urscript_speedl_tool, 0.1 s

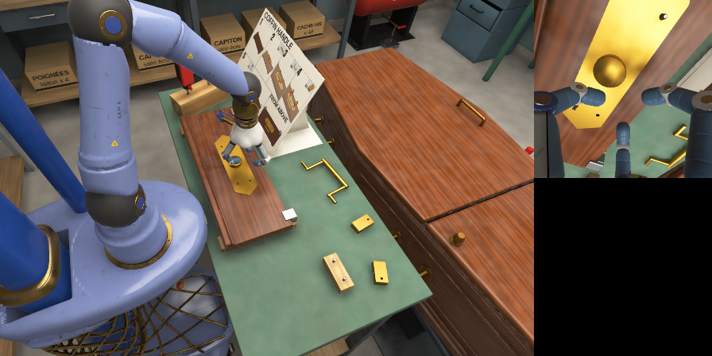R -38 737 635, 0 100 0, 92 0 40, 47, tips 0 -31 132, 28 16 133, -27 16 132. Base. Camera 809, 2 79 61, 100 -2 0

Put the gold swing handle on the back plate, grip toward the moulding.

speedl(in_tool([-0.138, 0.193, 0.022, 0.00, 0.00, -0.11]), a=5)
rq_move(173)
set_thumb([0.000, 0.000, 0.000])
set_index([0.000, 0.000, 0.000])
set_middle([0.000, 0.000, 0.000])
set_base([0.000, 0.000, 0.00])
